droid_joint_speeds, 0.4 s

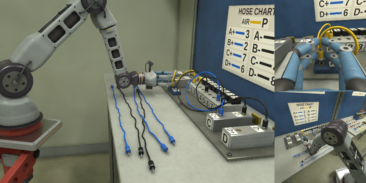R joints 46 44 120 -157 72 -94, 728 -569 77, 38 -92 -5, -93 -38 -3, 1, tips 19 -8 148, 18 9 148, -18 14 146, -18 -12 146. Torso joints 330. Base. Camera -469 -620 402, 93 18 -32, 19 -98 0

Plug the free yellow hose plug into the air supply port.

[0.00, 0.03, 0.00, 0.00, 0.02, 0.01, 1.00, 0.000, 0.000, 0.000, 0.000, 0.000, -0.003, 0.000, 0.000, 0.000, 0.000, 0.000, 0.000, 0.000, 0.000, 0.000, 0.000]
